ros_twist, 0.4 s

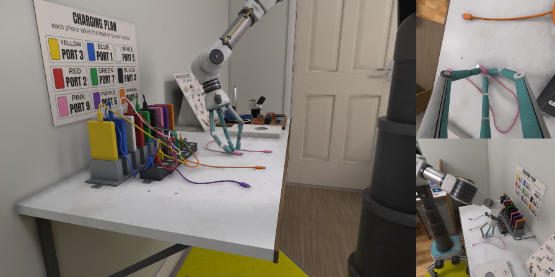R 409 -307 21, -34 5 -94, 93 -15 -34, 17, tips 0 -18 199, 11 6 200, -12 6 200. Base. Camera 214 562 286, 30 -92 -25, -95 -30 -2

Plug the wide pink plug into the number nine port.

twist: {linear: {x: -0.001, y: 0.001, z: -0.009}, angular: {x: 0.00, y: 0.00, z: 0.00}}
gripper: {position: 0.017}
thumb: {thumb_x: 0.000, thumb_y: 0.000, thumb_z: 0.000}
index: {index_x: 0.000, index_y: 0.003, index_z: 0.000}
middle: {middle_x: 0.000, middle_y: 0.000, middle_z: 0.000}
cmd_vel: {linear: {x: 0.000, y: 0.000}, angular: {z: 0.000}}
